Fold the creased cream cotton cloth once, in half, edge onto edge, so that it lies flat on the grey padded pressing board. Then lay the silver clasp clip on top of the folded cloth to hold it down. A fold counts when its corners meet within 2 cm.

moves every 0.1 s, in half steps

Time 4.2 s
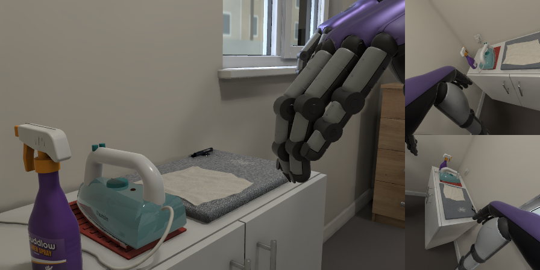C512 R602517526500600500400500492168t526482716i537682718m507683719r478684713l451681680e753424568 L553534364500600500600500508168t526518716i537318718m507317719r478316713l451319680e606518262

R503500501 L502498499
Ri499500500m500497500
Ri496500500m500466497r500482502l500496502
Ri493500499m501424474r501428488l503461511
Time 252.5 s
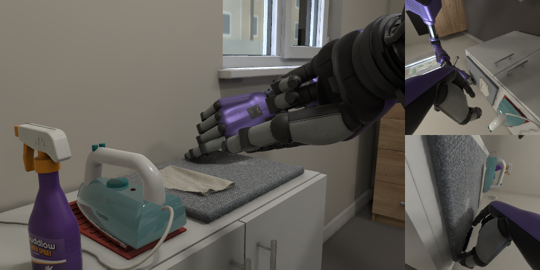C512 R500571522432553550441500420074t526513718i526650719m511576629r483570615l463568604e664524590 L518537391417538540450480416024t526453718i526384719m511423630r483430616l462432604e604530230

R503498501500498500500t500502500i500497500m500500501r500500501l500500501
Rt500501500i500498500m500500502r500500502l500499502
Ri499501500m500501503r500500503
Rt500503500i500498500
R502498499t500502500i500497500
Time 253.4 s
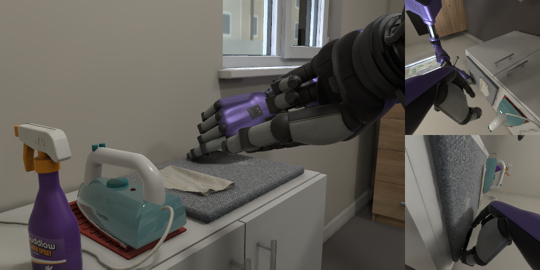C512 R500571522432553550441500419063t526520718i527641720m511576624r483570611l463569600e665524590 L518537391417538540450480416024t526453718i526384719m511423630r483430616l462432604e604530230

Rm500500494r500501495l501501496
Rt501508500m500500495r500501495l501501496
Rt501505500i500498500m500500495r500501495l500501496
Rt501501500i500502501m500501496r499501496l500501497
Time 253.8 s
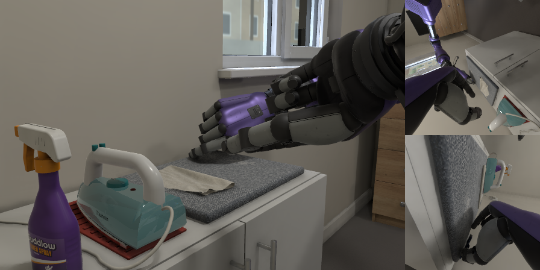C512 R500571522432553550441500419051t526527717i527634719m511576616r483571604l463571594e665524590 L518537391417538540450480416024t526453718i526384719m511423630r483430616l462432604e604530230

Rt501497500i500505501m500500511r499499507l500499506
Rm500500515l500498507
Rt501496500i500504500
Rr500500504l500500503
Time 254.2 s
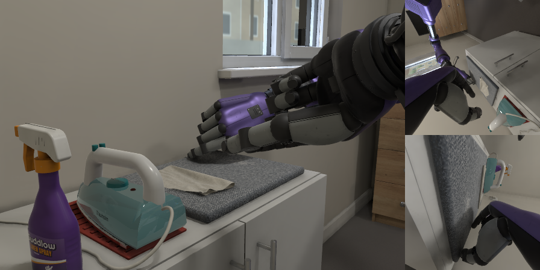C512 R500571522432553550441500419055t526525717i526638719m511576628r482570611l462569600e664524590 L518537391417538540450480416024t526453718i526384719m511423630r483430616l462432604e604530230

Rr500500504l500500503
Rt501499501r500500504l501500503
hold
R502496499t501501500i500499500l501499501
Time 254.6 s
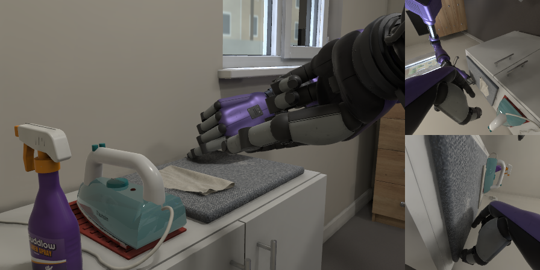C512 R500571522432553550441500419058t526524718i526640719m511576630r482570616l463569604e664524590 L518537391417538540450480416024t526453718i526384719m511423630r483430616l462432604e604530230

R498490497498500497500t501506500i501494500m500500498r500500498l500500499
R494482494495502496500t501513499i501488499m500500494r500500495l500501496
R490474490493502492500t501521498i501480498r500500495l501501495
R485472485492504490500t499499500i499501500m500499500r500500499l501500500
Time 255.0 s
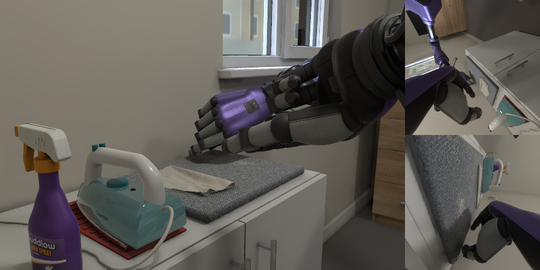C512 R498568520435558549441500420033t527541717i527623718m511576624r482570611l463569599e662520588 L518536391417538540450480416024t526453718i526384719m511423630r483430616l462432604e604530230

R476470486491504489500t499492501m500500504r500500504l500500503
R471474484491504489500t499492501i499508501l500500503
R465478483489504488500t500499500m500501503l500499503
R461482478489504488500t500503500i500497500m500500502r500500501
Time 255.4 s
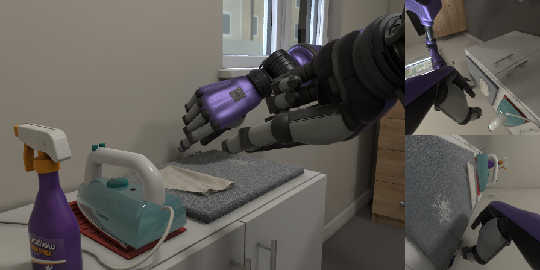C512 R491564516443568546438501422047t526531718i526633719m511576629r482570615l463568604e653508583 L518537391417538540451480415024t526453718i526384719m511423630r483430616l462432604e604530230

R452486476490504490500
R447492475490504490500e422458447
R444498474488504491500
R445504476490504494500
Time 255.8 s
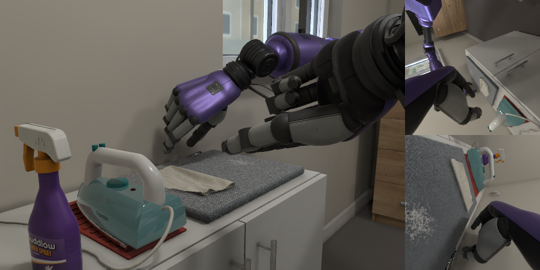C512 R480564511453577543435502424044t526534718i526631719m511576630r482570616l463568604e641498573 L518537391417538540451480415024t526453718i526384719m511423630r483430616l462432604e604530230

R450508480493502499500
R456510483
R464512488
R473510492
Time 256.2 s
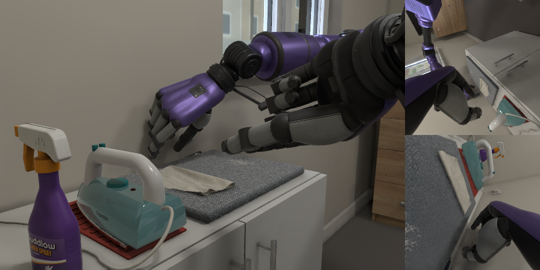C512 R472567507454579541434502424044t526534718i526631719m511576630r482570616l463568604e631494565 L518537391417538540450480415024t526453718i526384719m511423630r483430616l462432604e604530230

R486512496
R498514501
R504520503500498504500
R503524501
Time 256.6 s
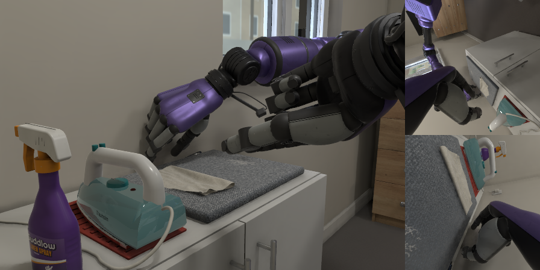C512 R470571507453578541435501424044t526534718i526631719m511576630r482570616l463568604e630495565 L518536391417538540450480416024t526453718i526384719m511423630r483430616l462432604e604530230

R501524502
R503518501
R503508501
hold
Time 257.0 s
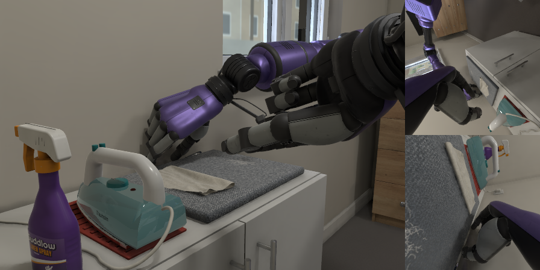C512 R469574507452577541435500424044t526534718i526631719m511576630r482570616l463568604e629497565 L518536391417538540450480416024t526453718i526384719m511423630r483430616l462432604e604530230

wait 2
R503498498
R506500494
R510502492
R510502492
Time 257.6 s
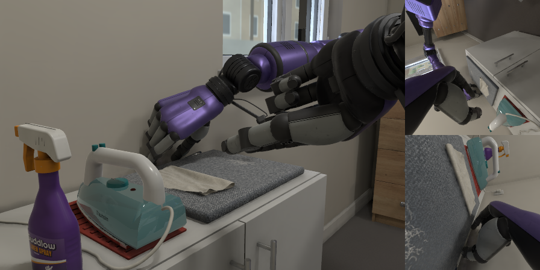C512 R470574506452578541435500424044t526534718i526631719m511576630r482570616l463568604e630497565 L518537391417538540450480416024t526453718i526384719m511423630r483430616l462432604e604530230

R510502492
R511500491
R514500488t502500500
R515500489e477508488
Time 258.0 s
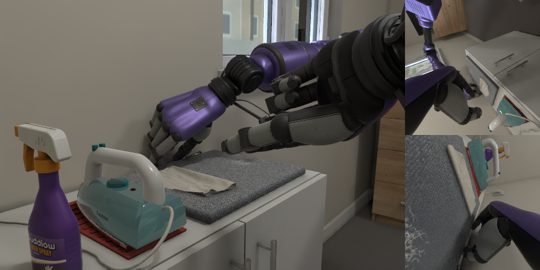C512 R471575505452577541435500424044t525533718i526631719m511576630r482570616l463568604e630497566 L518537391417538540450480416024t526453718i526384719m511423630r483430616l462432604e604530230

R513500490t503500500i501499501
R513500490
R515500489i501498500
R515500489
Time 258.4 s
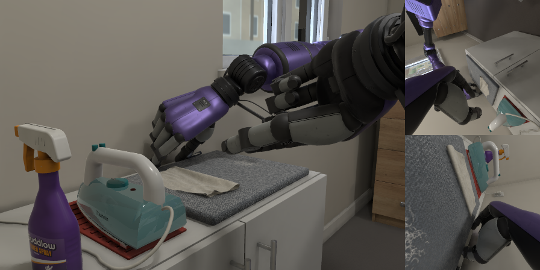C512 R473575503452577541435500424044t525533718i526631720m511576630r482570616l463568604e631497566 L518537391417538540450480416024t526453718i526384719m511423630r483430616l462432604e604530230

R513500490t503501500
R513500490
R515500489
R516502491
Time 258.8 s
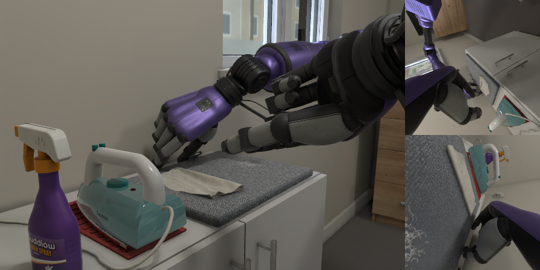C512 R475574501452577541435500424044t526533718i526630720m511576630r482570616l463568604e631497567 L518537391417538540450480416024t526453718i526384719m511423630r483430616l462432604e604530230

R514502492t503501500
R513502490
R514502488
R514502488
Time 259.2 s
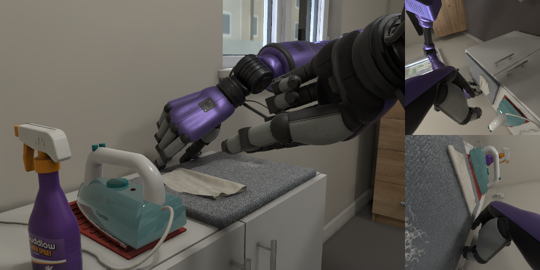C512 R477574500452577541435500424044t526533718i526630720m511576630r482570616l463568604e632497567 L518537391417538540450480416024t526453718i526384719m511423630r483430616l462432604e604530230

R513502490
R514502492
R515502489
R515502489
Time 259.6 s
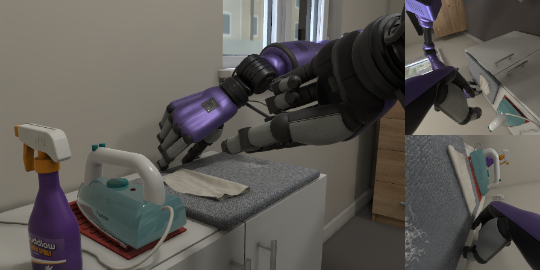C512 R479574498452577541435500424043t526534718i526630720m511576630r482570616l463568604e632497567 L518537391417538540450480416024t526453718i526384719m511423630r483430616l462432604e604530230

R513502490t504501499
R514502492
R513502490
R515502489
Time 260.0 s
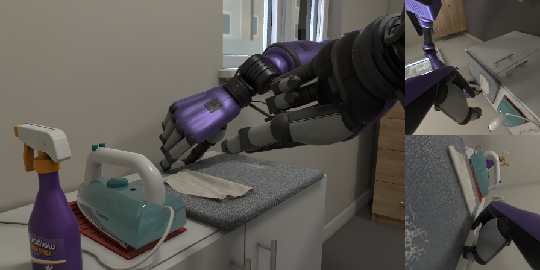C512 R481574496452577541435500424043t527534717i526630719m511576630r482570616l463568604e633496567 L518537391417538540450480416024t526453718i526384719m511423630r483430616l462432604e604530230

R513502490
R515500489t503500501
R513500490
R511500491
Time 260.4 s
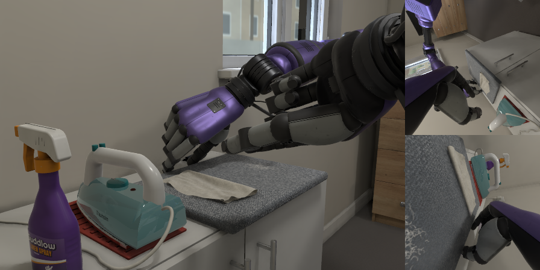C512 R483574495452577541435500424043t527533717i526630719m511576630r482570616l463568604e633496568 L518537391417538540450480416024t526453718i526384719m511423630r483430616l462432604e604530230

R511502491t502501500
R513502490i500499499
R513502490t502500500
hold
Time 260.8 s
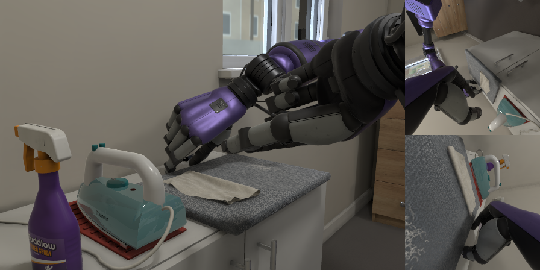C512 R484574493452577541435500424043t527534717i526629719m511576630r482570616l463568604e633496568 L518537391417538540450480416024t526453718i526384719m511423630r483430616l462432604e604530230

hold
Rt502500501i500500501
R504500500t501501501
R499492503t500504500i500499500
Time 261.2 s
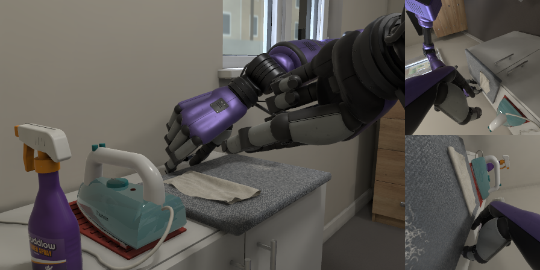C512 R485574493452577541435500424043t526533718i526630719m511576630r482570616l463568604e633496567 L518537391417538540450480416024t526453718i526384719m511423630r483430616l462432604e604530230

R495482507t501507499i501494499m500500497r500501497l501501497
R496478514t500506499i500495500l501501498
R503480517501498502500t500502500i500500501m500500501r500500501l500500501
R508484523502496503500t500502500i500501500e497514504
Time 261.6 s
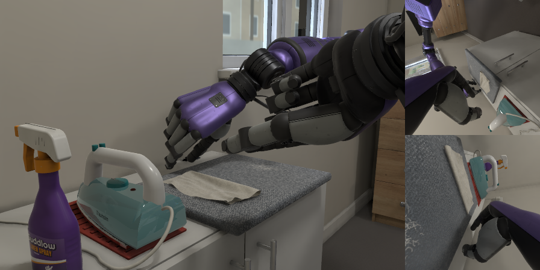C512 R484571496451577541436500423036t527539718i527627720m511576628r483570615l463569604e635495568 L518536391417538540450480416024t526453718i526384719m511423630r483430616l462432604e604530230

R509484529502494503500t500503500i500498500
R510482534502494503500t500504500
R511478540502494503500t500509499i500491499m500500497r500500497l501500497
R514480545502494503500t499504500i499496500m500500501r500501500l501500500
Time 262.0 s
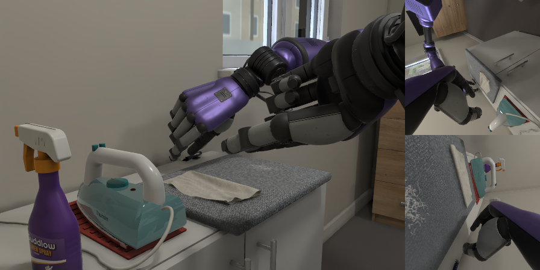C512 R485567502447575540440500420029t527545717i527623719m511576629r483570615l463568604e641499573 L518536391417538540450480416024t526453718i526384719m511423630r483430616l462432604e604530230

R515486551504494503500t499503500i499495500r500500501
R513492557504494503500t500502501
R513490557504492503500t500503500i500495500
R514494558504492503500t500504500i500495500
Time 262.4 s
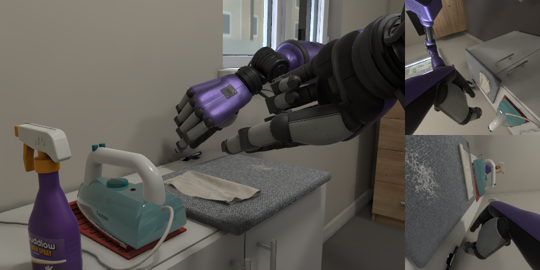C512 R488564514441571537446500416021t526549718i526618720m511575630r483570616l463568604e650505580 L518536391417538540450480416024t526453718i526384719m511423630r483430616l462432604e604530230

R512500559504494503500t500504500i500495500
R512508558503494501500i500495500
R510510554503496501500t500503499i500495499m500501499r500500499l500500499
R509508550503498501500t500499500i500499500m500501500r500500499l500499500
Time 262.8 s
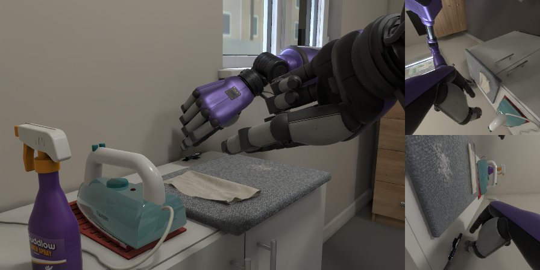C512 R490566526437569535451500413014t527554717i527612719m511576629r483570615l463568604e658513585 L518537391417538540450480416024t526453718i526384719m511423630r483430616l462432604e604530230

R509506545t500503499i500496499m500500499l500500499
R508508539t501509498i501491498m500500495r500501496l500501496
R508510530t501514497i502486497m500499494r500500495l501501495
R505512518t499496501i499503501m499500499r500500499l501500500e481500495
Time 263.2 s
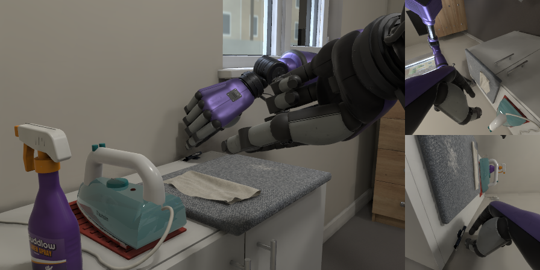C512 R491568533437569535451500413000t527564715i528602717m512575624r483570611l463569600e662518588 L518537391417538540450480416024t526453718i526384719m511423630r483430616l462432604e604530230

R504512507m499500504r500500504l500500503
R503514501r500500504l500500503
R502512499t500497501m500500503l500500502
R502508499r500500501
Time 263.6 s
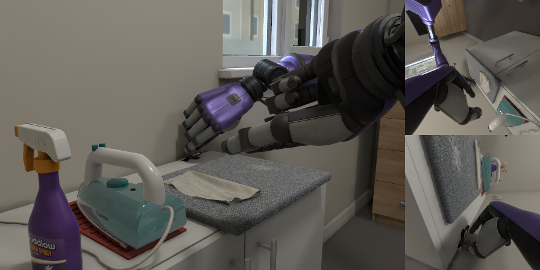C512 R491572534438569536450501413014t526553718i527611719m511576629r483570615l463569604e662520588 L518537391417538540450480416024t526453718i526384719m511423630r483430616l462432604e604530230

R504500500
hold
hold
hold
R500500500
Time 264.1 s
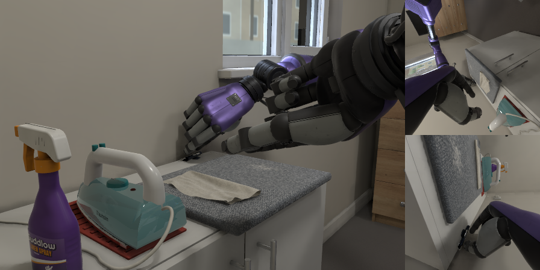C512 R491572534438569536450501413015t526553718i527611719m511576630r483570616l463569604e662520588 L518537391417538540450480416024t526453718i526384719m511423630r483430616l462432604e604530230

R499502498
R499504498
hold
R503500501
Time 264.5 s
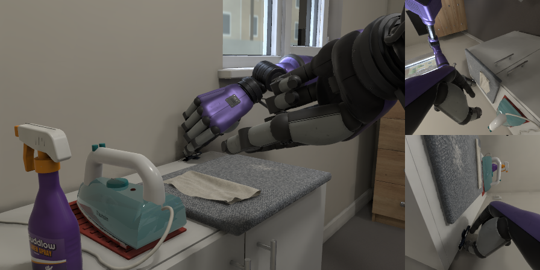C512 R490573534438569536450501413015t526553718i527611719m511576630r483570616l463569604e661519588 L518537391417538540450480416024t526453718i526384719m511423630r483430616l462432604e604530230

R503500501
R503502501
R504504500
hold
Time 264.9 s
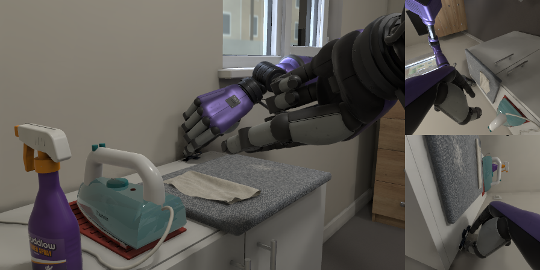C512 R490573534438569536450501413015t525553718i527611719m511576630r483570616l463569604e661520588 L518537391417538540450480416024t526453718i526384719m511423630r483430616l462432604e604530230

R503498501
Rt501500500
hold
Rt501499500
Rt502499500i499501500
hold
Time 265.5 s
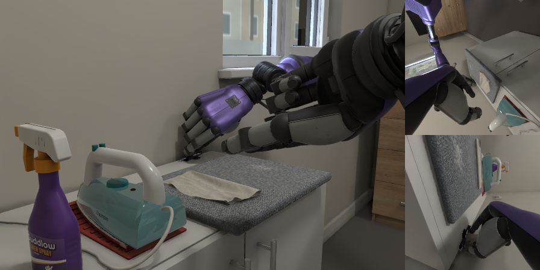C512 R490573534438569536450501413015t526552718i526611719m511576630r483570616l463569604e661520588 L518537391417538540450480416024t526453718i526384719m511423630r483430616l462432604e604530230

hold
R505498497
R506498494500502500500
R510498492498506501500
R510500490498506501500
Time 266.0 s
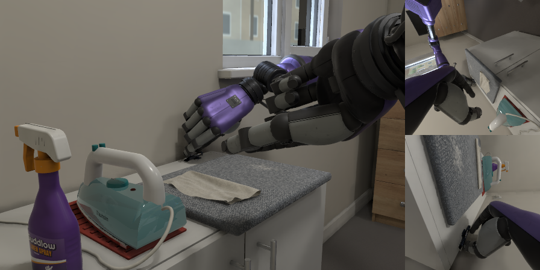C512 R491573533438570537449500414015t526552718i526611719m511576630r483570616l463569604e661520588 L518537391417538540450480416024t526453718i526384719m511423630r483430616l462432604e604530230

R510500490500506500500
R510498490500506500500t502500500
R510498490500506500500
R510500492500506500500t502501500
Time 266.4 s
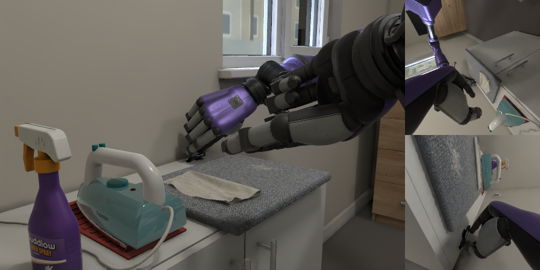C512 R493573531440569540444500417015t526552718i526611719m511576630r483570616l463569604e661519588 L518537391417538540450480416024t526453718i526384719m511423630r483430616l462432604e604530230

R509500491500504500500
R509500488500504500500
R510498490500506500500
R510500490500506500500
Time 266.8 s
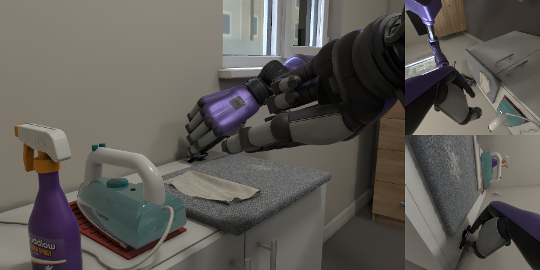C512 R494573529442569543441500419015t526553717i526611719m511576630r483570616l463569604e661518588 L518537391417538540450480416024t526453718i526384719m511423630r483430616l462432604e604530230

R509500488500504500500
R508500489500504500500
R509500491500506500500
R510500490500506500500
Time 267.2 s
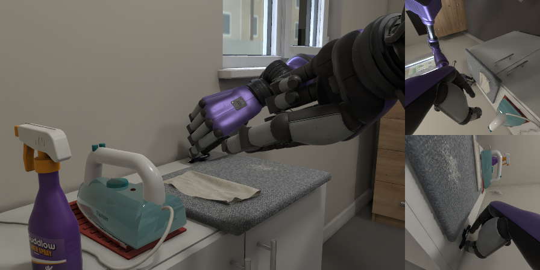C512 R496573527444569545438501422015t526553717i526611719m511576630r483570616l463569604e660517587 L518537391417538540450480416024t526453718i526384719m511423630r483430616l462432604e604529230

R510498490500504500500
R509500491500504500500t503500501
hold
R503500498
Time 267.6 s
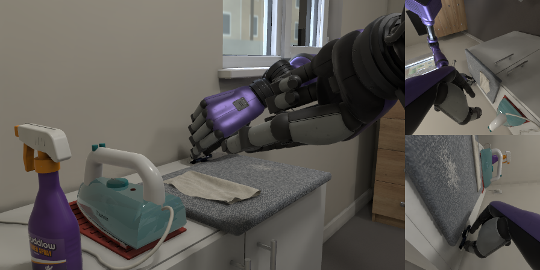C512 R497573526445569547435501424015t526553718i526611719m511576630r483570616l463569604e659516587 L518537391417538540450480415024t526453718i526384719m511423630r483430616l462432604e604529230

hold
R503500501498500501500t503499500
hold
Rt504499500
hold
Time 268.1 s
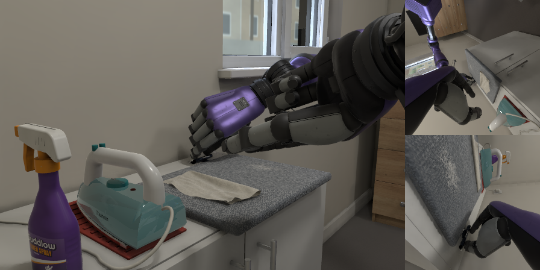C512 R498573526445569547435500424015t526553718i526611719m511576630r483570616l463569604e659516587 L518537391417538540450480416024t526453718i526384719m511423630r483430616l462432604e604530230

R503496501
R501486502
R499480503t503499500
R498480501497504499500t501499499
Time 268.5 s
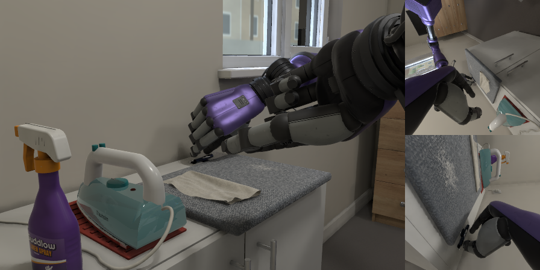C512 R497571526445569547435500424016t529552718i526611719m511576630r483570616l463569604e659516587 L518537391417538540450480416024t526453718i526384719m511423630r483430616l462432604e604530230

R501486497493510499500t498499500i500501500
R503488496493514499500t497499500
R503488498493516499500t498499500i500502500
R503486496491516500500t499499500
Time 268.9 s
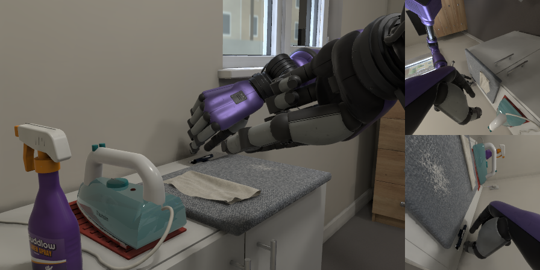C512 R498569525450572548428497430017t527551718i527612719m511576630r483570616l463569604e658513585 L518537391417538540450480416024t526453718i526384719m511423630r483430616l462432604e604530230

R505486497488518500500t499498500i499503500
R505486497488520500500
R504484495488522500500t500497500i500504500
R505484493487524498500t500498500i500503500
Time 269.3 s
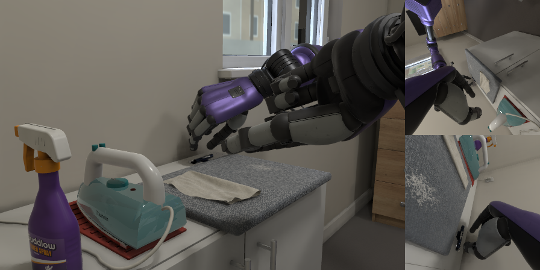C512 R499567525458577547419491443021t526548718i527614719m511576630r483570616l463569604e655510584 L518537391417538540450480415024t526453718i526384719m511423630r483430616l462432604e604529230

R505484493486526499500t500497500i500504500
R504484495486526499500i499503500e459476475
R504482495486526499500t500496500i499504500
R504482495485528497500
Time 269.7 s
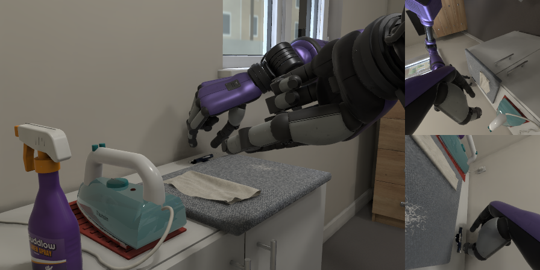C512 R500565524468584545409486461026t526545718i527619719m511576630r483570616l463569604e652507581 L518537391417539540450480415024t526453718i526384719m511423630r483430616l462432604e604530230

R504480495483530498500t500496500i499504500
R504482495483532498500i500503500
R505486497483532498500t500497500i500504500
R505486497485530497500
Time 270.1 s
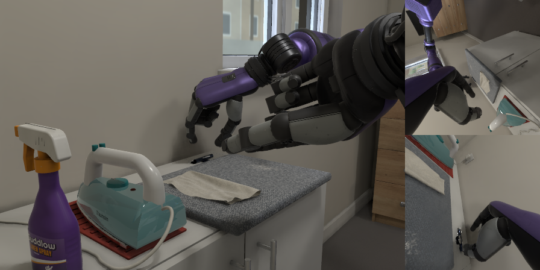C512 R501562522479590538402483486032t526541718i527623719m511576630r483570616l463569604e647501578 L518537391417538540450480415024t526453718i526384719m511423630r483430616l462432604e604530230

R503486498485532497500t500496500i499504500
R505486497483532498500e455476468
R506488499483532498500t501496500i500504500
R506490499483532498500t500497500i500502500
